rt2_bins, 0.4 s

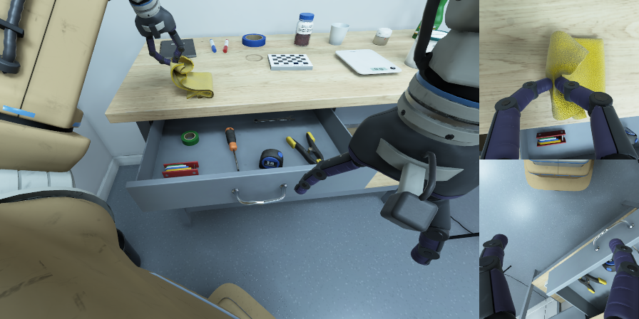R 284 12 258, 0 0 -100, 0 100 0, 126, tips 0 -74 146, 0 74 147. L 470 595 251, 36 17 -92, 69 -71 14, 1, tips 0 2 145, 0 -16 145. Camera 98 52 495, 53 42 -74, 62 -79 0

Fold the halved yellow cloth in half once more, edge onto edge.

0 128 128 128 128 128 128 0 128 128 128 128 128 128 84 172 129 117 126 129 255 128 128 128 128 128 128
